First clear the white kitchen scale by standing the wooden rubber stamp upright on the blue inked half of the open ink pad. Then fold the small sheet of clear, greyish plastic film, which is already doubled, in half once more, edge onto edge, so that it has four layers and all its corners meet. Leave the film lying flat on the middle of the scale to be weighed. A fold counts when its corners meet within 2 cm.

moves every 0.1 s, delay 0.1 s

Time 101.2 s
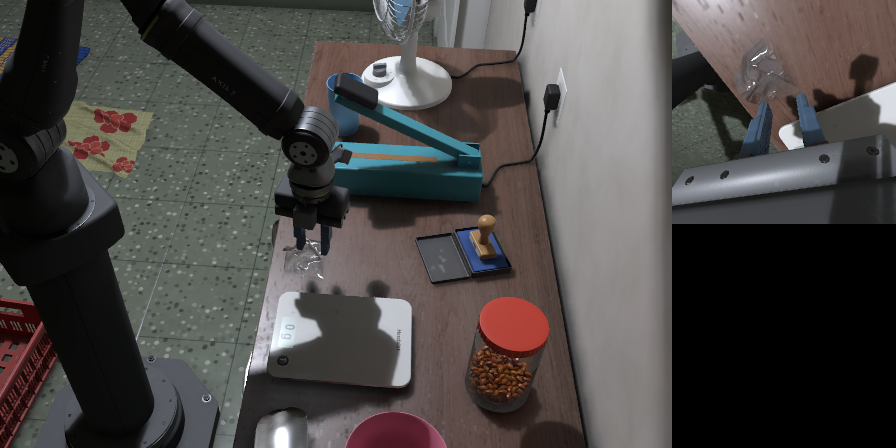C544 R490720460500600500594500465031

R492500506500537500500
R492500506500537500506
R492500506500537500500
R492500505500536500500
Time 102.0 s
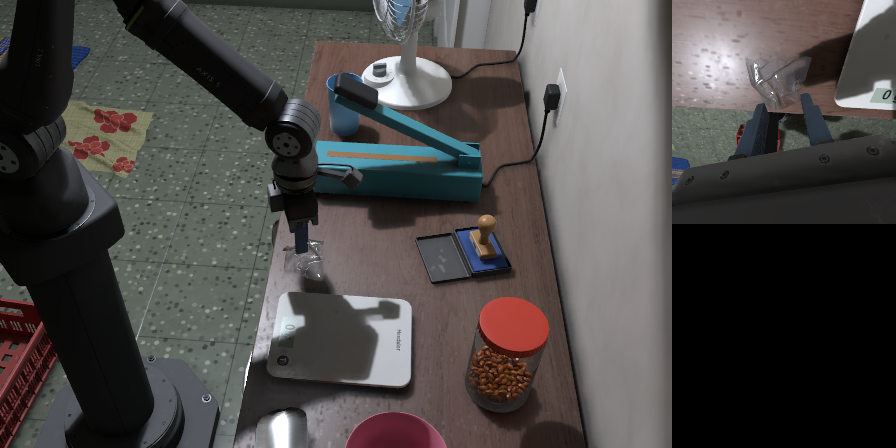C544 R484720464500600500521500402040

R499500501
R500500500500501500500
R500500500
hold
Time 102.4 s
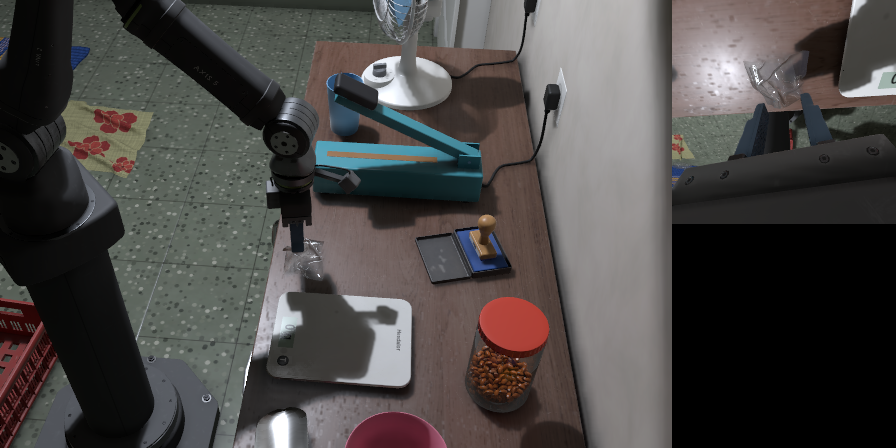C544 R483720464500600500511500401040

R498503501500500500491
R495507502500501500500
R492512504500502500478
R489515504500503500500
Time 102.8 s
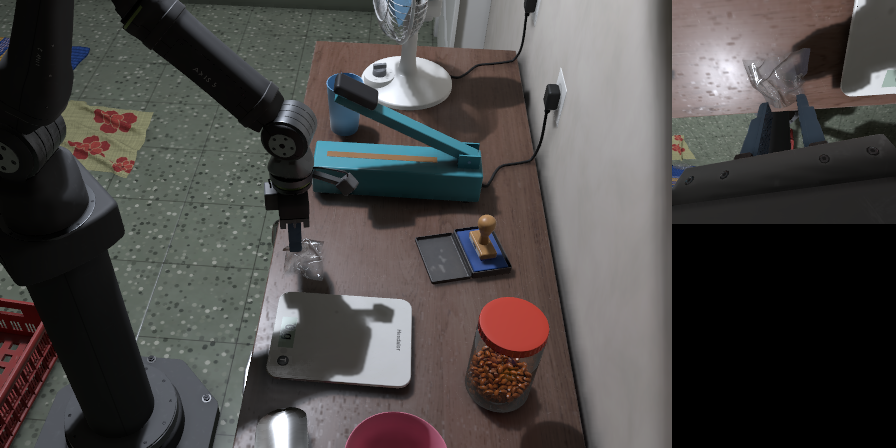C544 R482721465500600500510500401021

R490516504
R494515502500501500500
R498513500
R498512498
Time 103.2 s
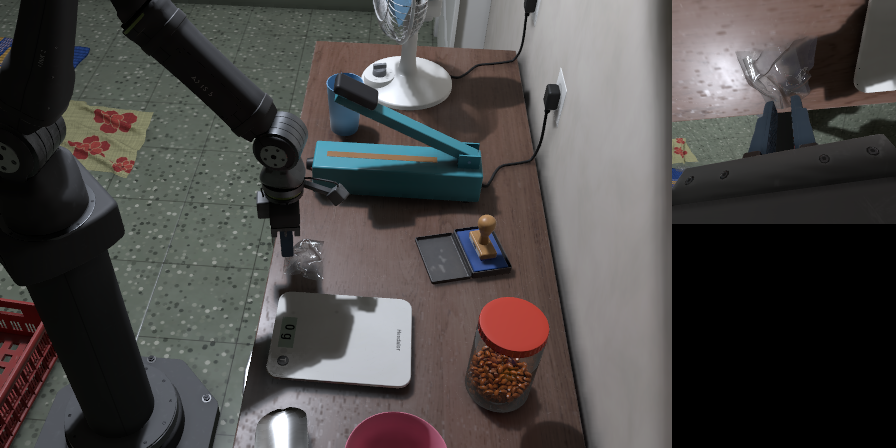C544 R478728466500600500507500400018

R499511497500500500503
R499511496
R500510496500500500505
R500509496
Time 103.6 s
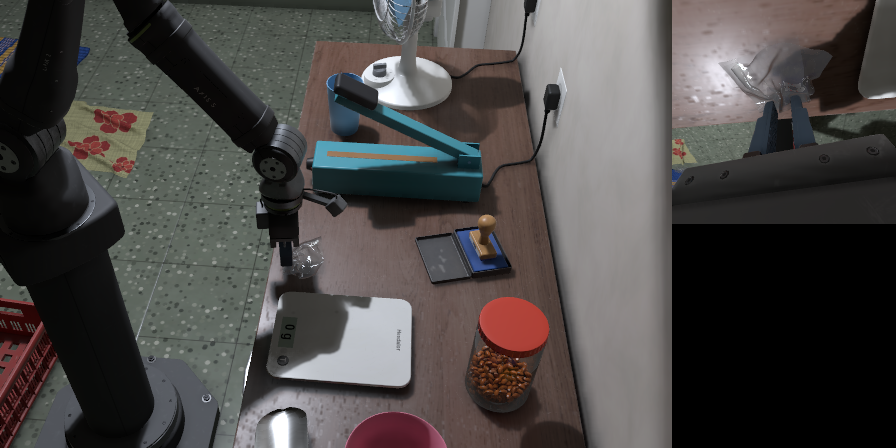C544 R478732465500600500507500400018

R500507497
hold
R499501500500500500505
R500501501
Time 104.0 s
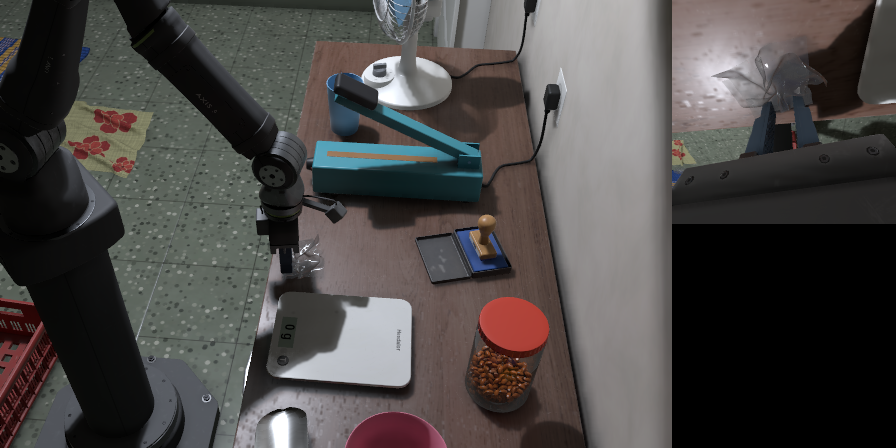C544 R478734464500600500507500400028

R500501501500500500505
R500501502
R500501502500500500506
hold
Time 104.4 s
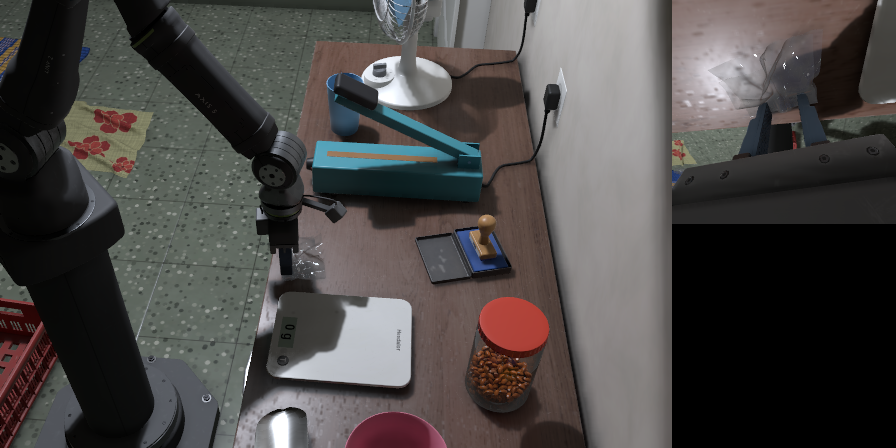C544 R478734464500600500507500400039

R500501502500500500505
hold
R500501502500500500505
hold
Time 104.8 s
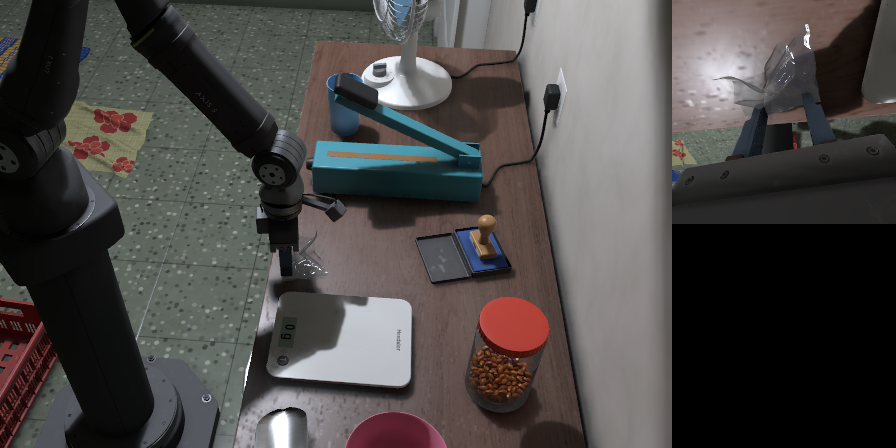C544 R478734465500600500507500400049

R500501502500500500505
hold
R501501502500500500505
hold
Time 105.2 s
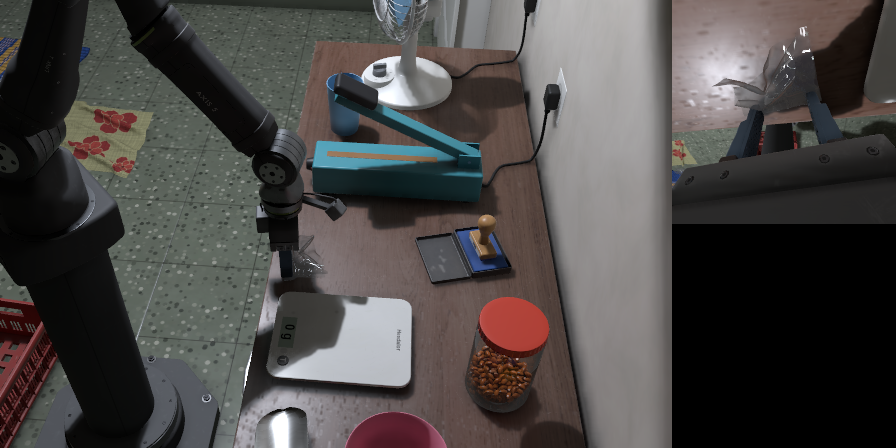C544 R478734465500600500507500400058

R500501502500500500505
hold
hold
R500501501
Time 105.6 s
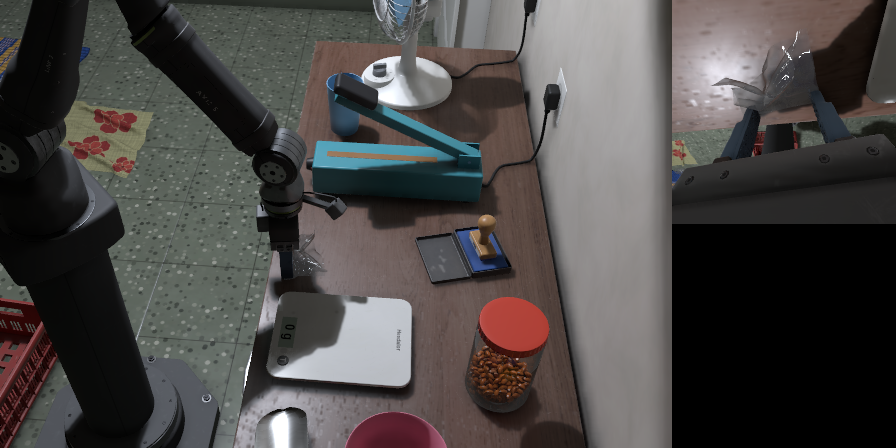C544 R478734466500600500507500400063

hold
hold
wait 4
R500496500
R500491500500500501503
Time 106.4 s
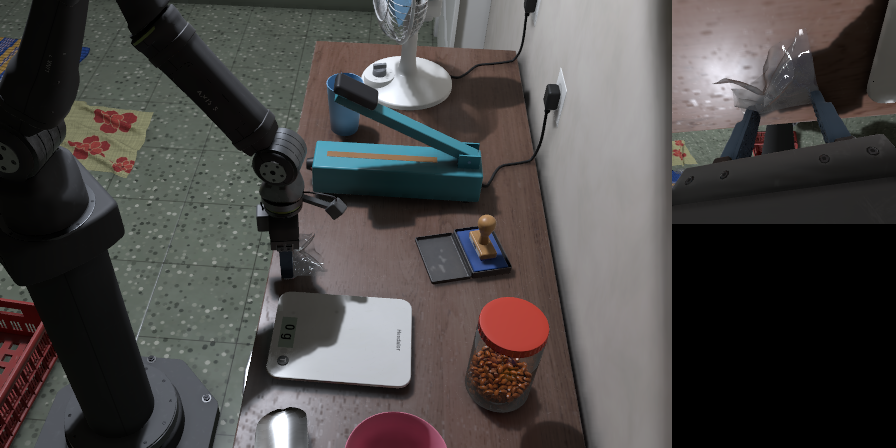C544 R478734466500600500507500400063

R500486500
R501484501500500500515
R502480502
R504478503500500500516
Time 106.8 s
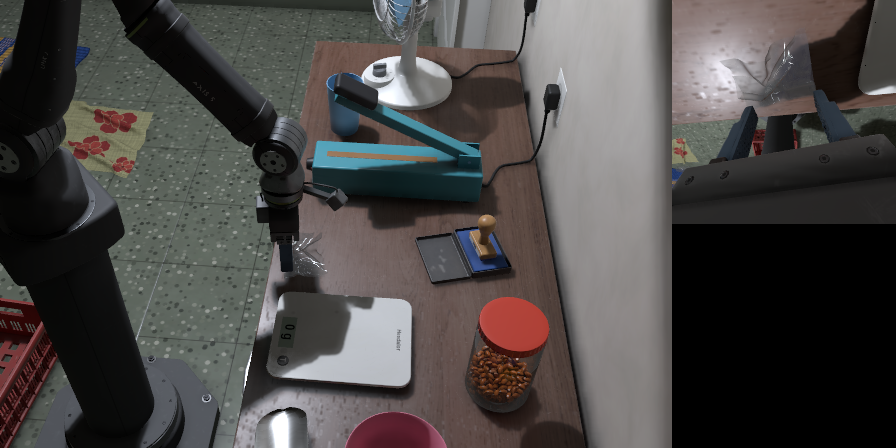C544 R478729466500600500507500400078

R504480502
R503485502
R502492501
R501497501
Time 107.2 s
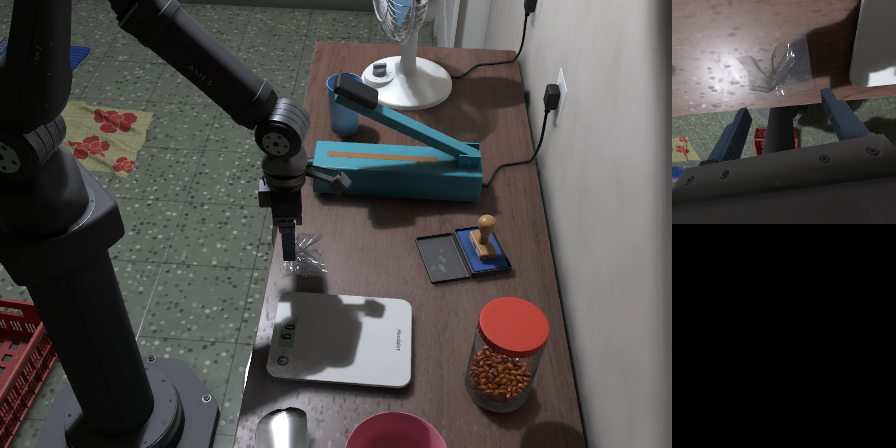C544 R480721467500600500507500400085

hold
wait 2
R499505500500500500495
R497511500500501500485
R496517500
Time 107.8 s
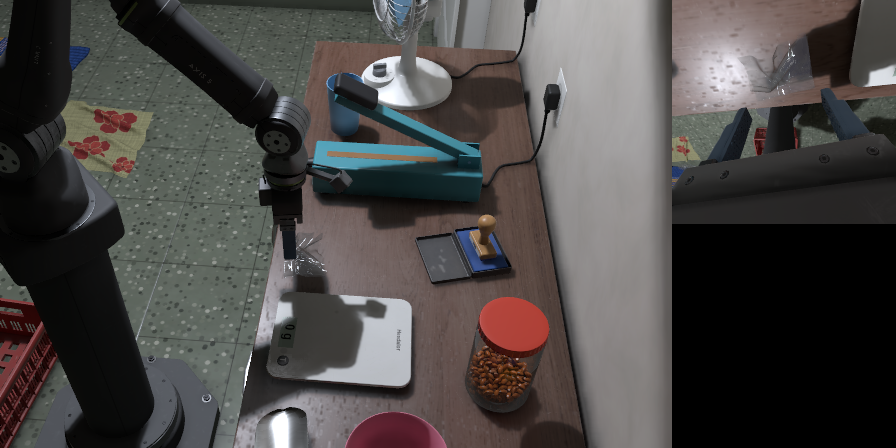C544 R480721467500600500507500400085

R495520500500500500486
R495520500500500500500
R496517500
R498512500
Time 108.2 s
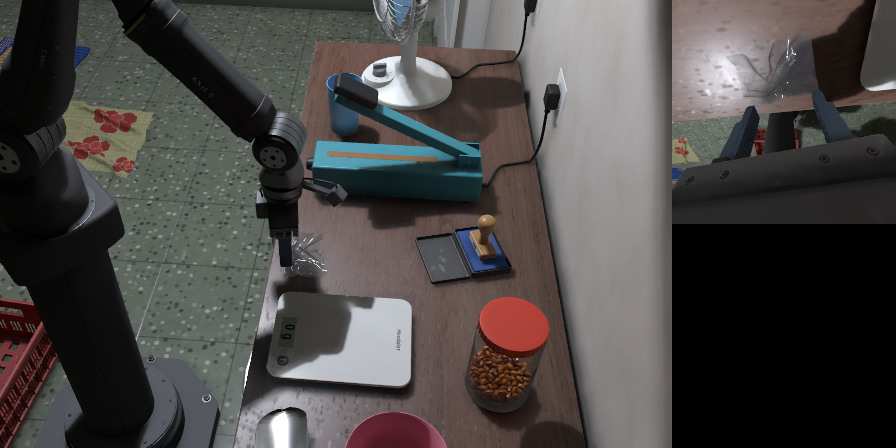C544 R478729467500600500507500400065

R499510500
R500509500
R500509500
hold
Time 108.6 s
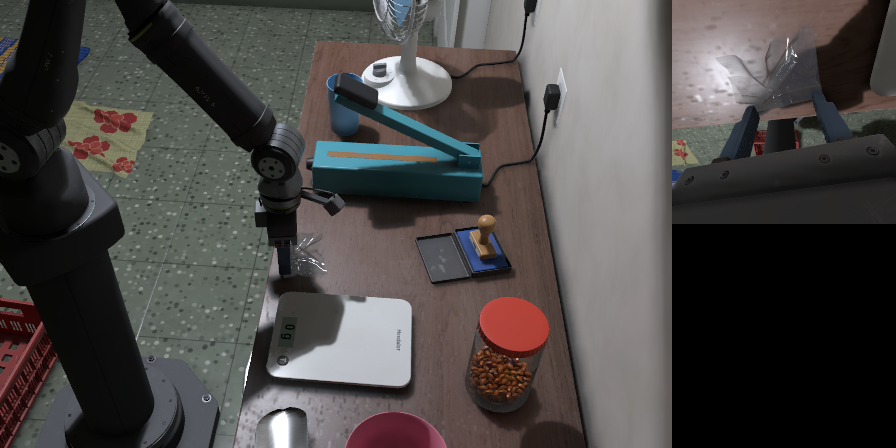C544 R477734467500600500506500400065

R499503500500500500503
hold
R500503500500500500506
hold
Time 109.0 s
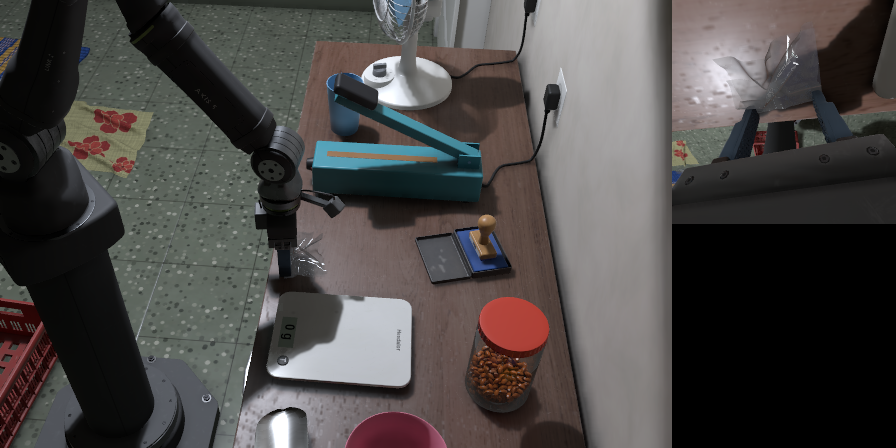C544 R477734467500600500506500400068

R499503500500500500505
hold
R499503500500500501504
hold
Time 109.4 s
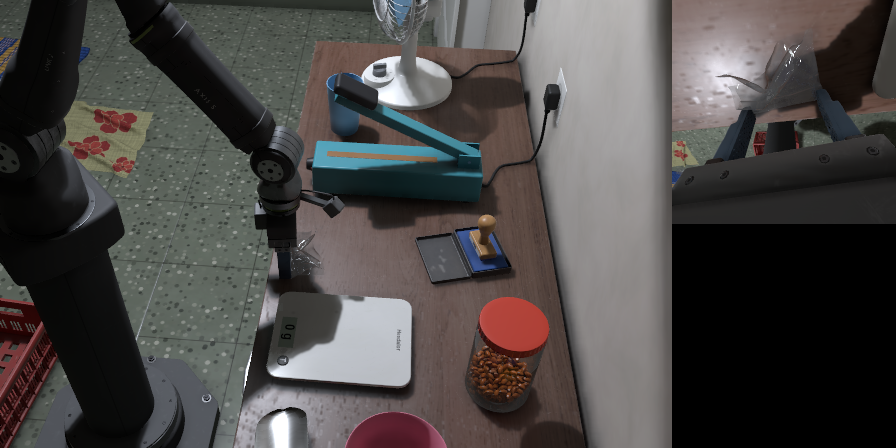C544 R477734467501600500506500400075

R500503501500500501508
hold
R499503500500500500500
R499503500
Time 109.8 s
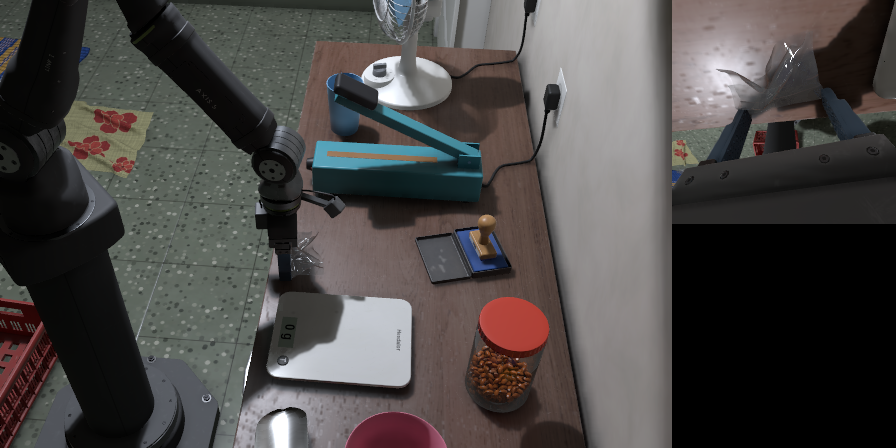C544 R477734467500600500506500400086

hold
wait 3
R499498500
R498493500500500500503
R499487500
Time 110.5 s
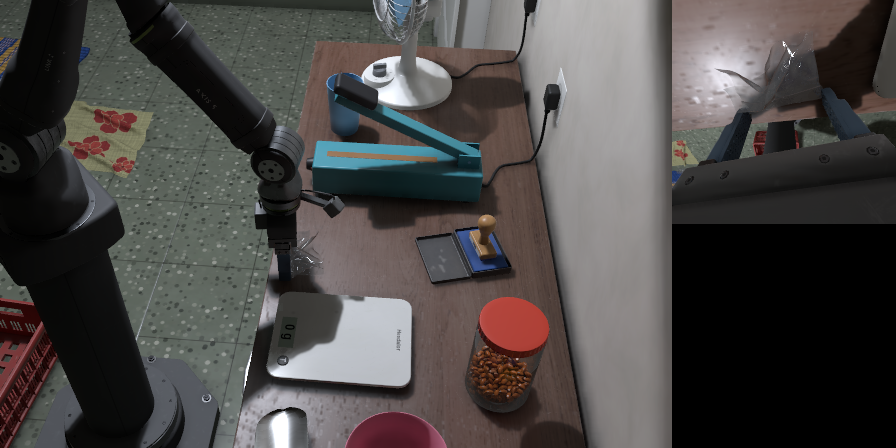C544 R477734467500600500506500400087

R501483501500500500513
R504479501
R506477501
R506478501
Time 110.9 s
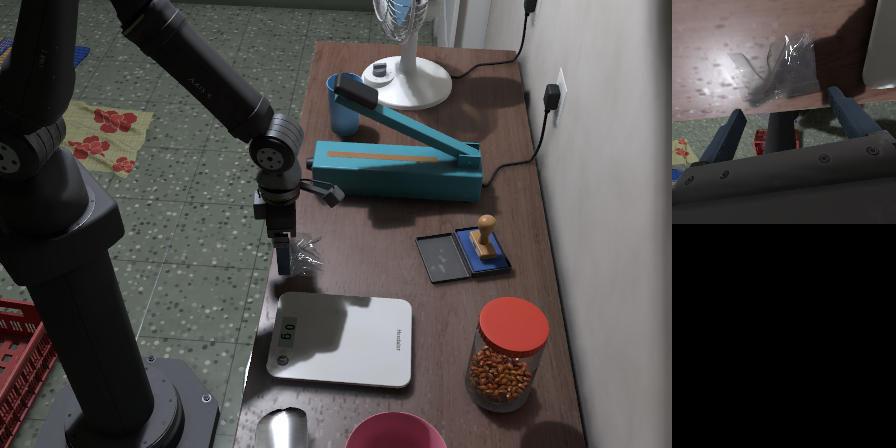C544 R477728468500600500506500400100

R505484501
R502492500
hold
hold
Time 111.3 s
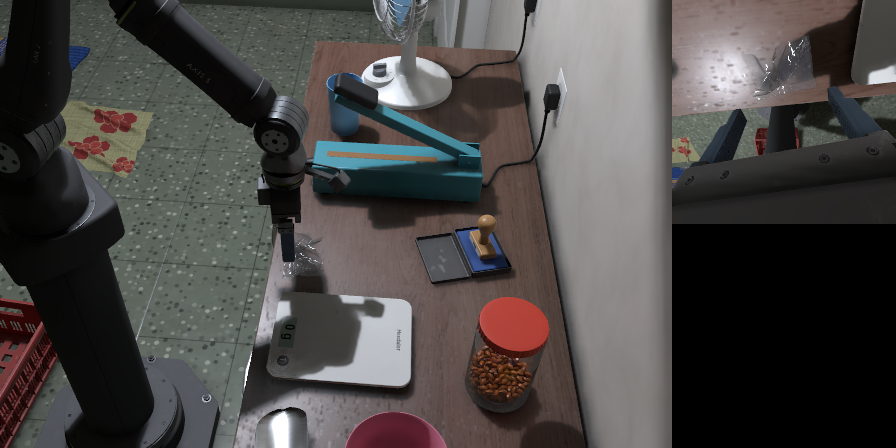C544 R479721468500600500506500400100

hold
R500501501500496500496
R500501502500492500485
R499502503500485500500
R498503504500478500470
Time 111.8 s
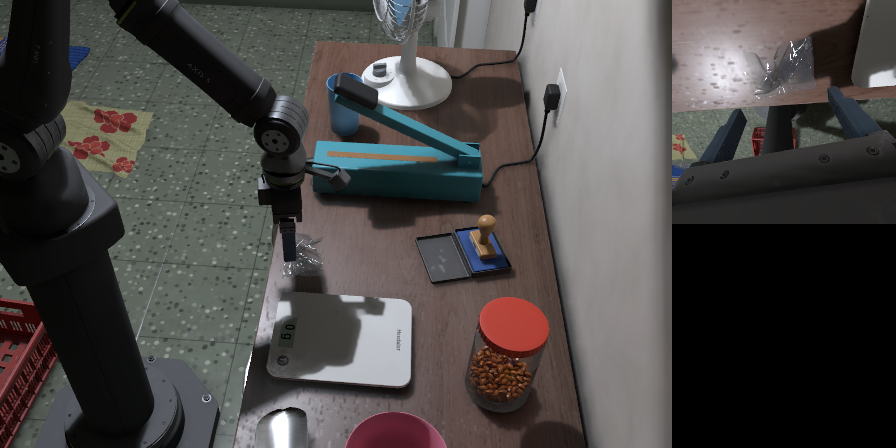C544 R479721468500600500512500401100

R498504505500472500500
R498504506500469500489
R497504507500468500500
R497504507500467500482
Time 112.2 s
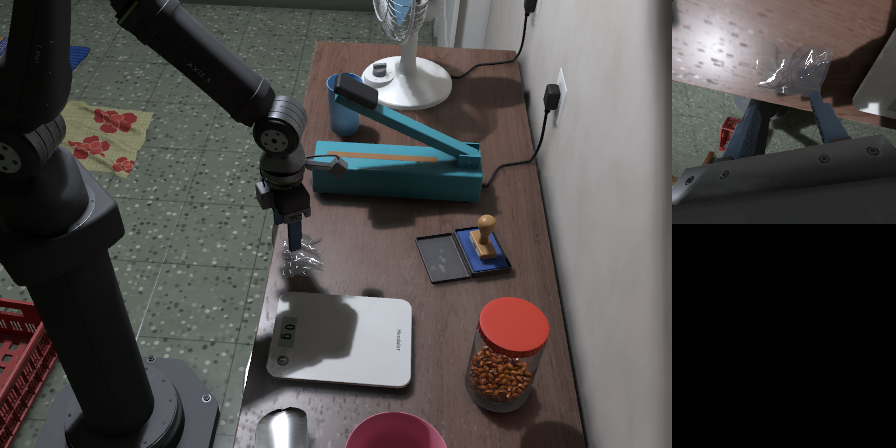C544 R478723470500600500547500412059

R497504507500466500500
R498504507500466500486
R498504507500467500500
R498504506500468500490
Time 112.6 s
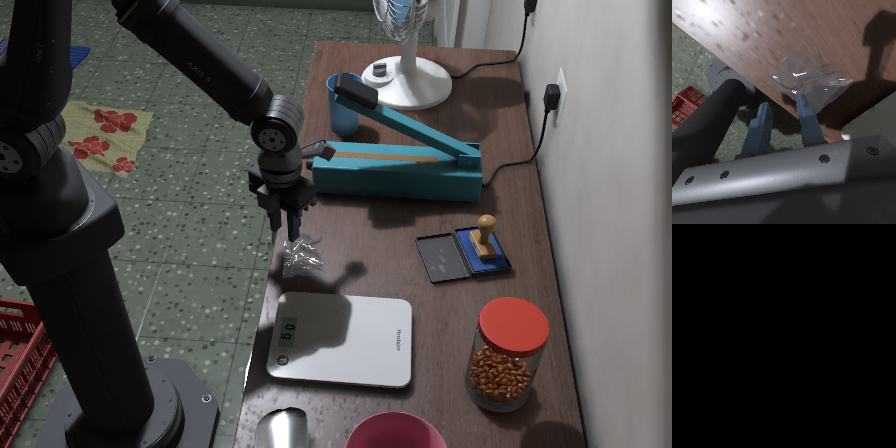C544 R477724473500600500582500443026

R498504505500467500500
R498504505500469500495
R499504504500473500500
R500504503500479500495
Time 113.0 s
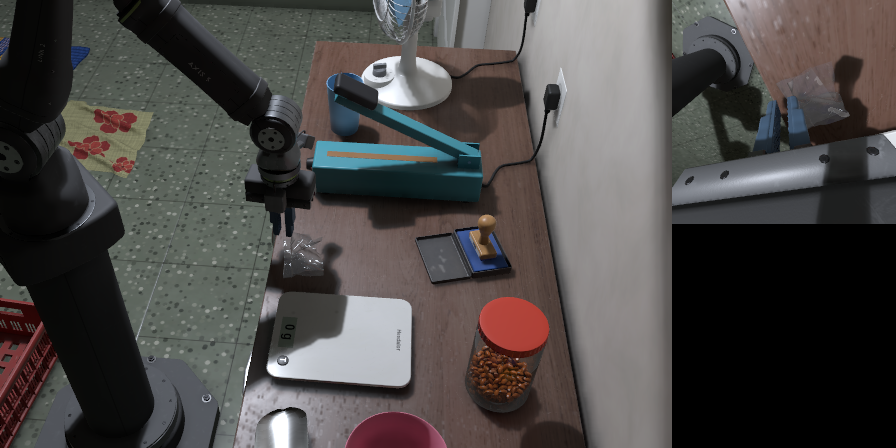C544 R476726475500600500599500486011

R501509502500488500500
R501515503
R502517502
R503514501
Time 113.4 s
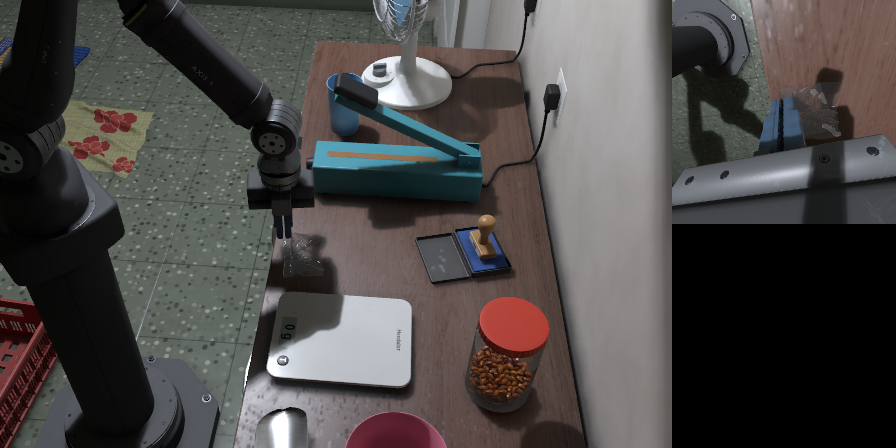C544 R477730477500600500600500506003

R504511500
R504509500
R503505500
R501503500500500500507
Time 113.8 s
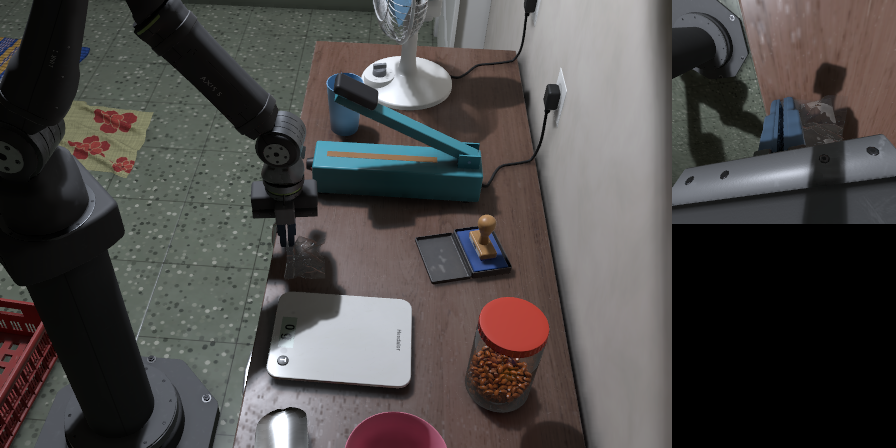C544 R478734477500600500600500506003

hold
hold
hold
hold
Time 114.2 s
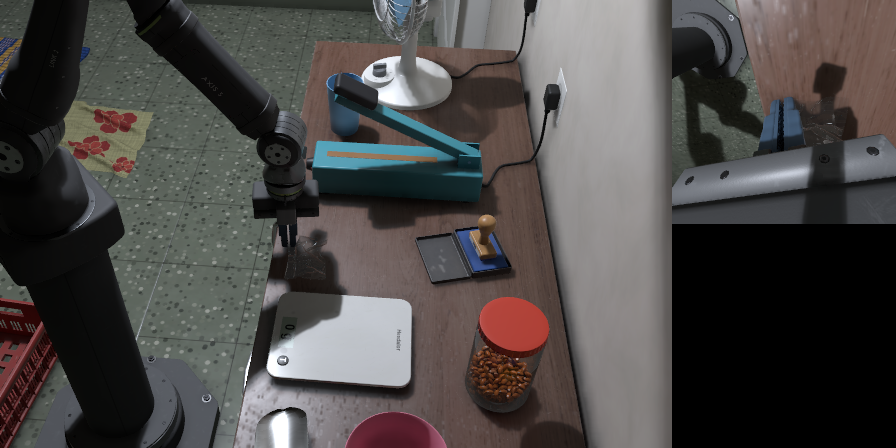C544 R478734477500600500600500506010

hold
R500503500500500501504
R501503500
R502503501500500500506
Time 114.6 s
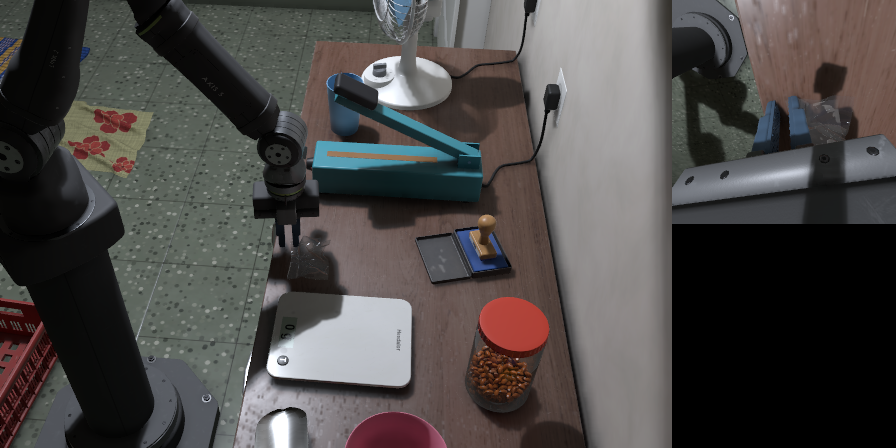C544 R479734477500600500600500506013

R502503501
R502503500500500500505
R503503500
R503503500500500501505
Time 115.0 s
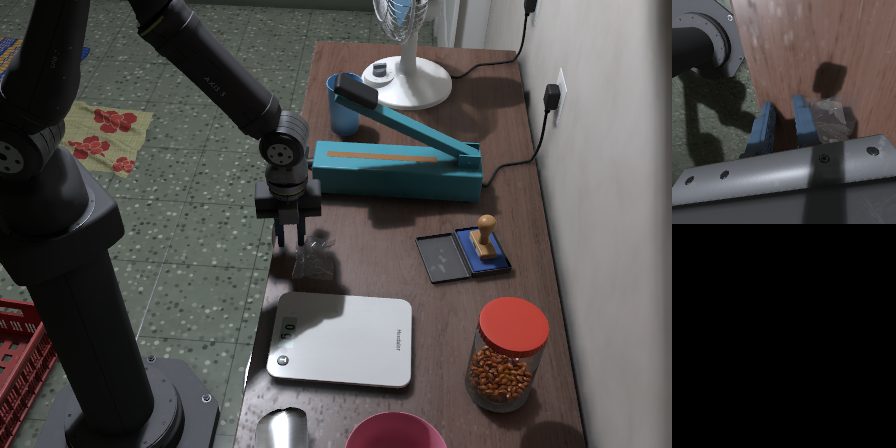C544 R480734477501600500600499506024

R503503500
R503503500500500501505
R503503500
R503503501500500500506
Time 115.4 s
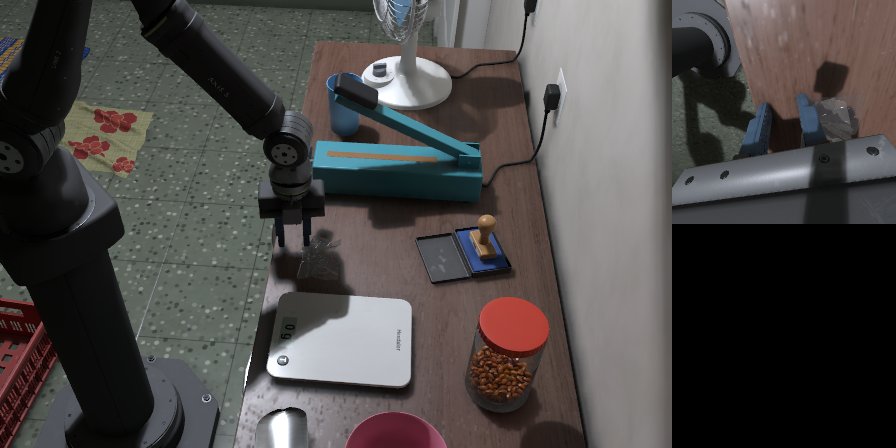C544 R481734477500600500600500506033

R502503501
R502503501500500501505
R503503500
R503503500501500501505
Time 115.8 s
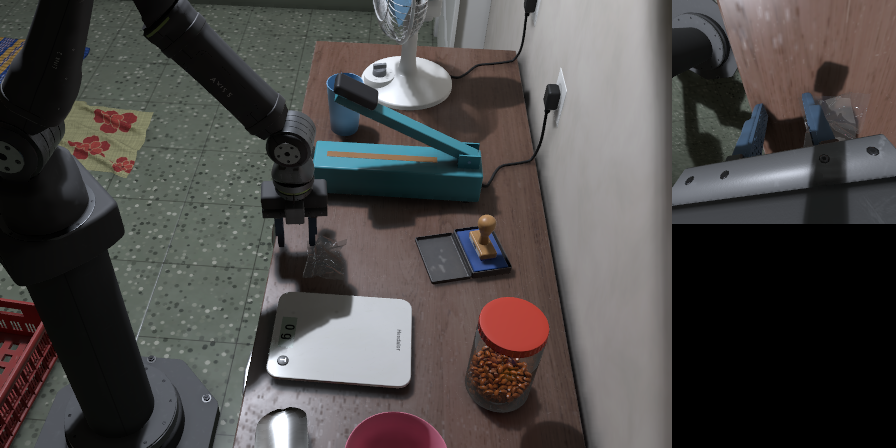C544 R482734477500600499600500506044

R502503500
R502503500500500500505
R503503500
R503503501500500501505
